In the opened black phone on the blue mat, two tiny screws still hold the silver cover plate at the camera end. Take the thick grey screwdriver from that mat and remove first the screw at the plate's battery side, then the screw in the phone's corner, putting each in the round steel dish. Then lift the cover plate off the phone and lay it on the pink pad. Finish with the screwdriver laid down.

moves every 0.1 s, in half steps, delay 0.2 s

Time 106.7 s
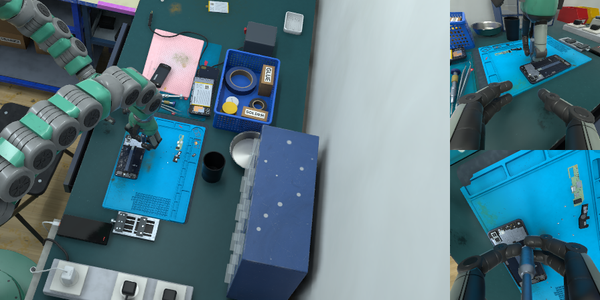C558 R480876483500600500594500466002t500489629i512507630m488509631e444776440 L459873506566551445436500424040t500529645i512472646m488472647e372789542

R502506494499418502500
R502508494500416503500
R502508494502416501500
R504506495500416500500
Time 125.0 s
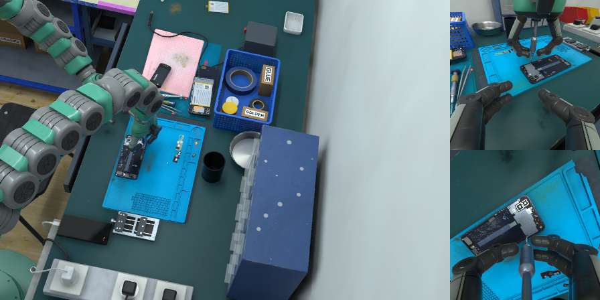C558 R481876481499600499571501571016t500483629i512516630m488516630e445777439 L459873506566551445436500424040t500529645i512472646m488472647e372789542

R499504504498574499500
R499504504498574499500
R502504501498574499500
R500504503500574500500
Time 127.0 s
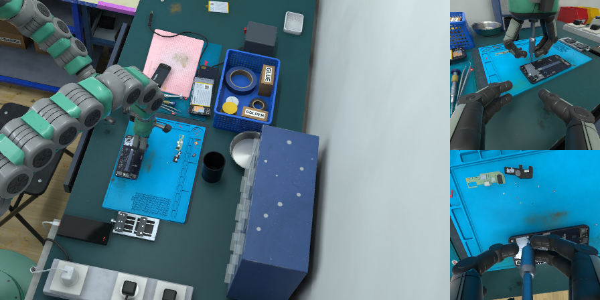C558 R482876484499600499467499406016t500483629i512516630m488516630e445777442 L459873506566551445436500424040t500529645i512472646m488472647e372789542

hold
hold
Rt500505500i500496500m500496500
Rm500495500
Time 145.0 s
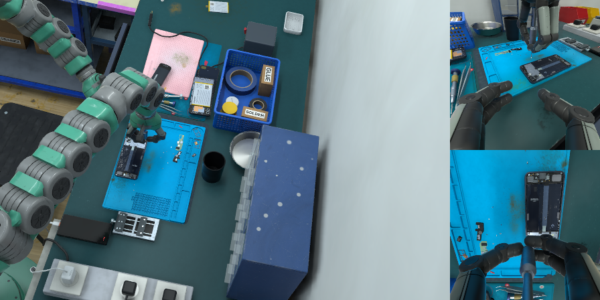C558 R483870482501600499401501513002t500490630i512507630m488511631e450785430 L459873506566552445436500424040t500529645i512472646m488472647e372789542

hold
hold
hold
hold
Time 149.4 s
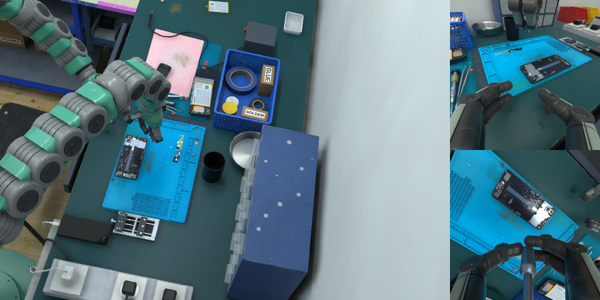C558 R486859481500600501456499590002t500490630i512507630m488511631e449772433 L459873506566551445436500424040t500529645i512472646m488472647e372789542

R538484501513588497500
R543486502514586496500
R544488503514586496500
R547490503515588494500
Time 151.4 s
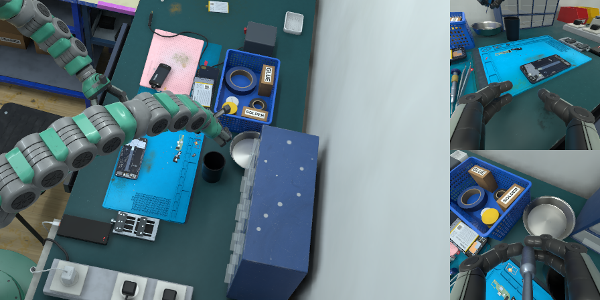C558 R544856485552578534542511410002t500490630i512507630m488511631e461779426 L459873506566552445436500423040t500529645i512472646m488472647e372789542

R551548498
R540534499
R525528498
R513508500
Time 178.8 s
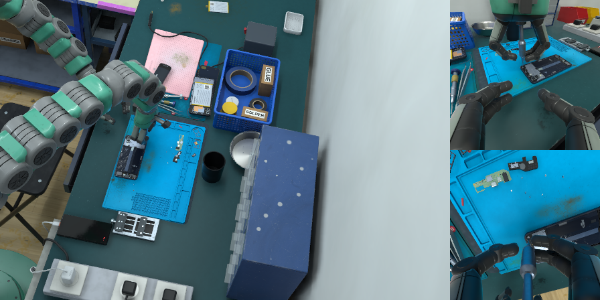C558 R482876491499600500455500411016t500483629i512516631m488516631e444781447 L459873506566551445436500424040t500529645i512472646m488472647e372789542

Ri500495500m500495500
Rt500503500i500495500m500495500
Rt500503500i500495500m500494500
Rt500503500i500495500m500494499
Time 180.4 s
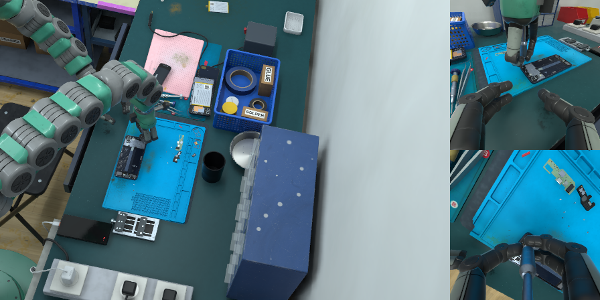C558 R480876491500600500563500423000t500490629i512507630m488507631e444780445 L459873506566551445436500424040t500529645i512472646m488472647e372789542

R498510496500426500500
R499510494502426501500
R499510494502426501500
R499512494500426500500
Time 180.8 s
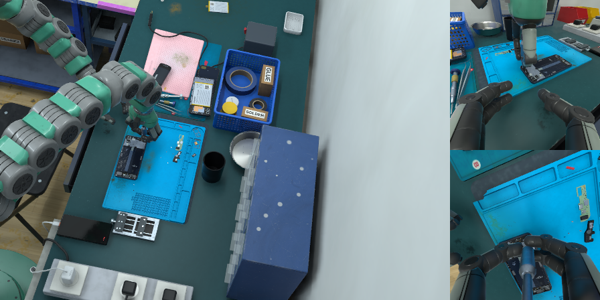C558 R480876490500600501595500467000t500490629i512507630m488507631e444780444 L459873506566551445436500424040t500529645i512472646m488472647e372789542

R499510494500424500500
R499510494499424502500
R501510496499426502500
R501510496500426500500
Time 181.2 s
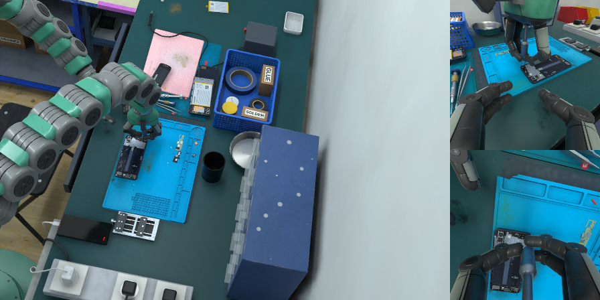C558 R480876489500600501599500515000t500490629i512507630m488507631e445779443 L459873506566551445436500424040t500529645i512472646m488472647e372789542

R504508495502424501500
R503508497500424503500
R504510498500424500500
R504510498500426500500
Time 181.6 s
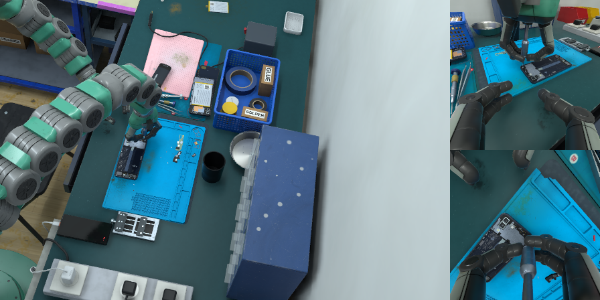C558 R480876488500600501577499564000t500490629i512507630m488507631e445780442 L459873506566552445436500424040t500529645i512472646m488472647e372789542

R503508497500426500500
R503508497499426502500
R504508498499424502500
R504508498502424501500
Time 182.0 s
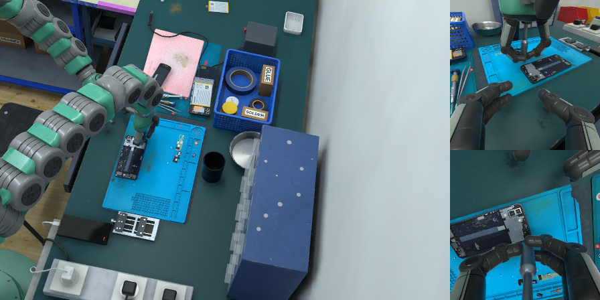C558 R481876488500600501525499597000t500490629i512507630m488507631e447783440 L459873506566552445436500424040t500529645i512472646m488472647e372789542

R504508501502424501500
R503508500500426500500
R502506501500426500500
R502508501500426500500
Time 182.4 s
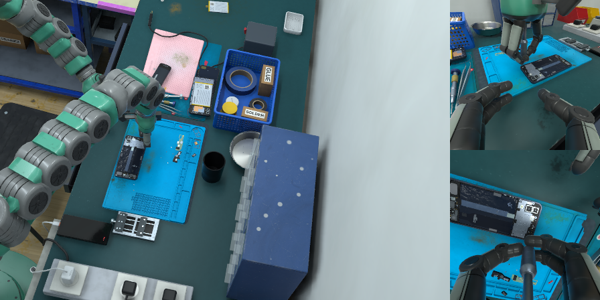C558 R482876488499600500470499596000t500490629i512507630m488507631e450788437 L459873506566552445436500424040t500529645i512472646m488472647e372789542

R503508503502424501500
R500508503500424500500
R500506503500426500500
R500506503499426502500
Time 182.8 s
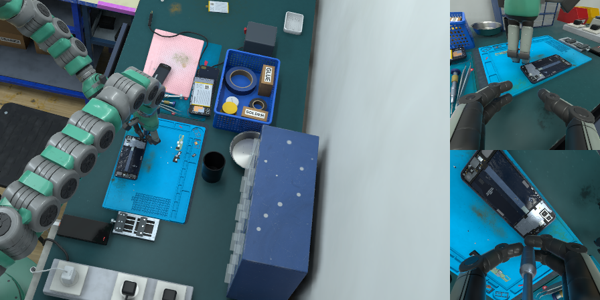C558 R483876488500600500425499566000t500490629i512507630m488507631e453795434 L459873506566552445436500424040t500529645i512472646m488472647e372789542

R502506504500426503500
R499508504502424501500
R499506504500424500500
R499504504500426500500
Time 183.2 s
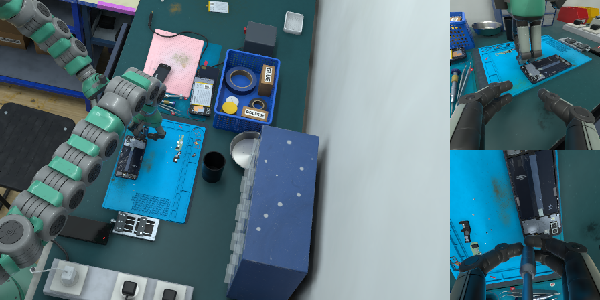C558 R483876489499600500402499518000t500490629i512507630m488507631e454801434 L459873506566552445436500424040t500529645i512472646m488472647e372789542

R497504503500426500500 L500500500
R497504503501424498500
R497506503500424500500
R496506502500426500500
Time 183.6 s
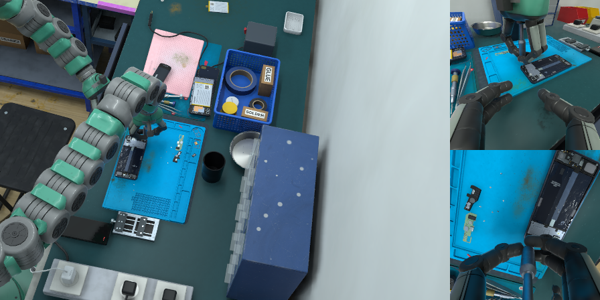C558 R483876490500600500407500464000t500490630i512507630m488507631e454803434 L459873506566552445436500424040t500529645i512472646m488472647e372789542

R496506502500440500500
R497506500500468500500
hold
hold
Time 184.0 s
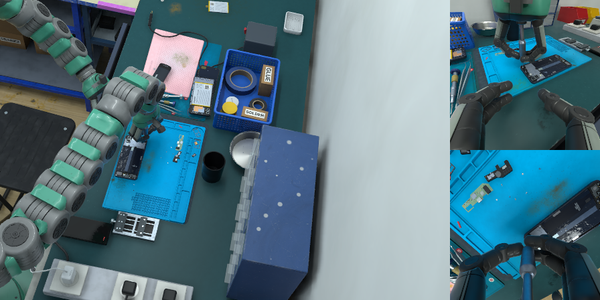C558 R482876491500600500433500425000t500490630i512507630m488507631e454804435 L459873506566552445436500424040t500529645i512472646m488472647e372789542

R499506502
Rt500504498i500497499
R497504500t500501498i500500499m500500498
Rt500497500i500505500m500505499
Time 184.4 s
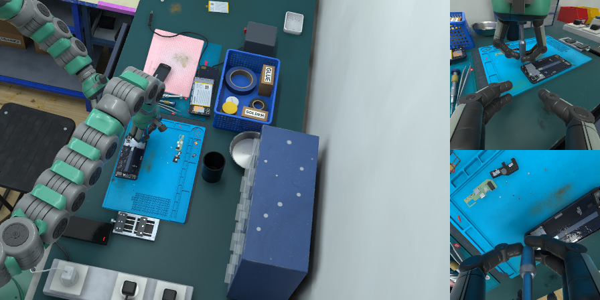C558 R482876491500600500434500424000t500490630i512507630m488507631e454804435 L459873506566552445436500424040t500529645i512472646m488472647e372789542

R500504500t500493500i500509500m500509499
Ri500509500m500508499
Ri500507500m500506500
R497504500i500503500m500503500
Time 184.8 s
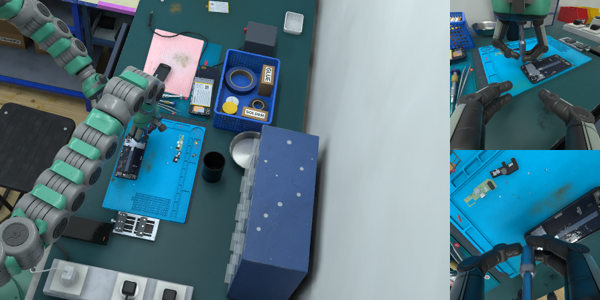C558 R482876491500600500435500424010t500485630i512513631m488513631e454804435 L459873506566551445436500424040t500529645i512472646m488472647e372789542

Rm500501500
R500506500i500499500
R500506500
hold
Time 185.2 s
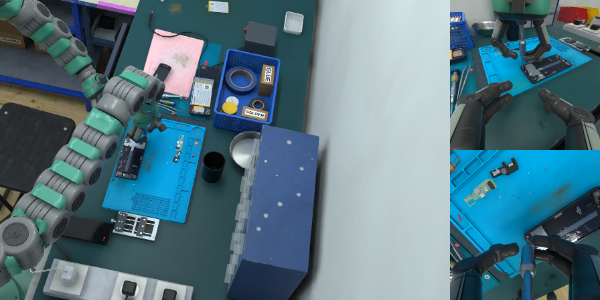C558 R482876491500600500435500424017t500483630i512517631m488517631e454803435 L459873506566552445436500424040t500529645i512472646m488472647e372789542

hold
R500504500502502501500
R500504500500526500500
R501504498500556500500
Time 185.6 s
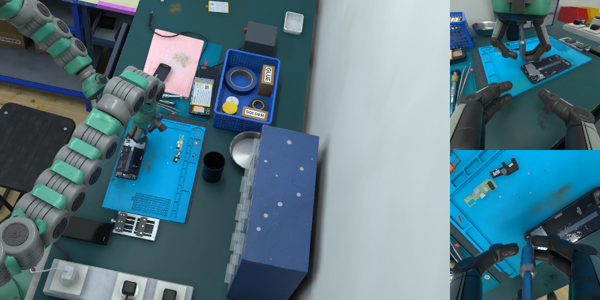C558 R482876491500600500434500425017t500483630i512516631m488517630e454804435 L459873506566551445436500424040t500529645i512472646m488472647e372789542

R500504497500572500500
R501504496500576500500
R500504497500574500500
R500504497500574500500
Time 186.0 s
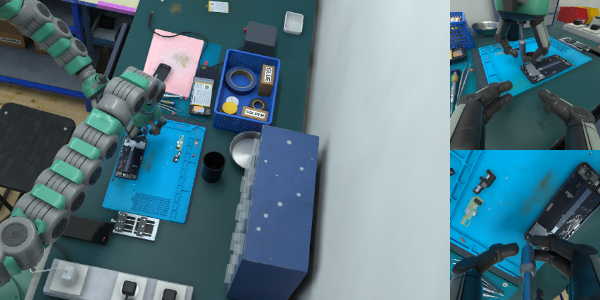C558 R483876490500600500407500463017t500483630i512516631m488517630e454802434 L459873506566551445436500424040t500529645i512472646m488472647e372789542

R500502497500576500500
R500502497500576500500
R498502496500576500500
R499502494500574500500
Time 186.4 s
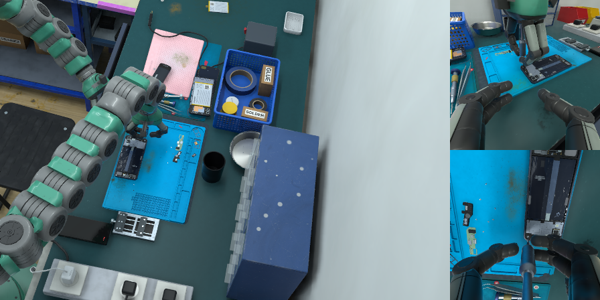C558 R483876490500600500401500517017t500483630i512516631m488517630e453798434 L459873506566551445436500424040t500529645i512472646m488472647e372789542

R498502496500574500500
R498504496500574500500
R498502499498574499500
R498502496498574499500
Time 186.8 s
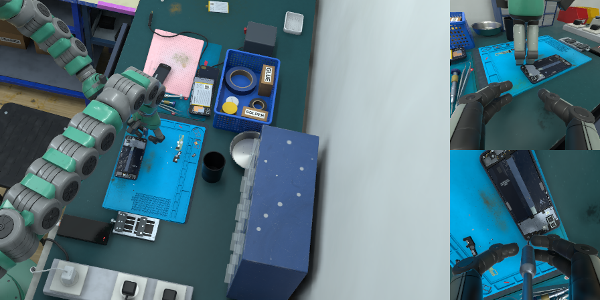C558 R483876489500600500421500561017t500483630i512516631m488517630e452793434 L459873506566551445436500424040t500529645i512472646m488472647e372789542

R496502499498574499500
R496502499500574500500
R494502498500574500500
R497502497498574499500
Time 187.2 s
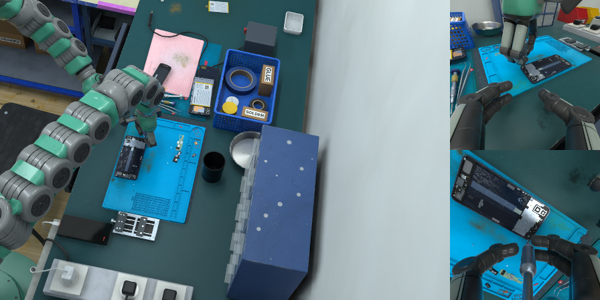C558 R482876488500600500471500596017t500483630i512516631m488517630e449785438 L459873506566551445436500424040t500529645i512472646m488472647e372789542

R497502500498574499500
R496504502498574499500
R496504502500574500500
R496504502500574500500
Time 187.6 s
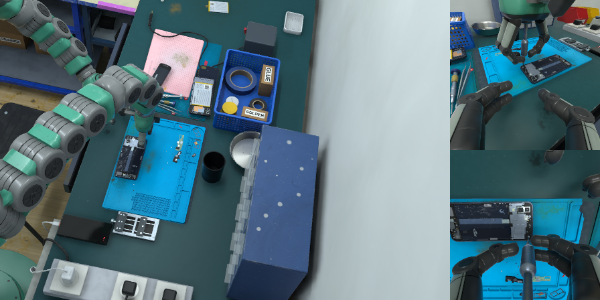C558 R481876488500600500519500598017t500483630i512516631m488517630e447782440 L459873506566551445436500424040t500529645i512472646m488472647e372789542

R497504500498574499500
R496504502498574499500
R497506503500574500500
R499506504500574500500
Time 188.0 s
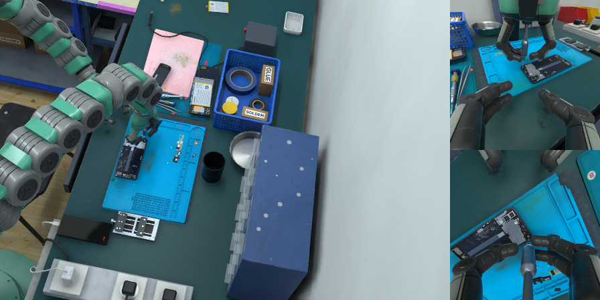C558 R480876488500600500567500574017t500483630i512516631m488517630e445780442 L459873506566551445436500424040t500529645i512472646m488472647e372789542

R499506504498574499500
R498506506498574499500
R500506503500574500500
R502506504500574500500
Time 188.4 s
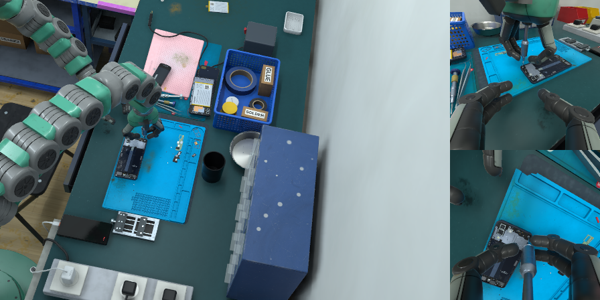C558 R480876489500600499598500521017t500483630i512516631m488517630e444780444 L459873506566552445436500424040t500529645i512472646m488472647e372789542

R502506504500574500500
R502506504500574500500
R502508504500574500500
R502508504498572499500
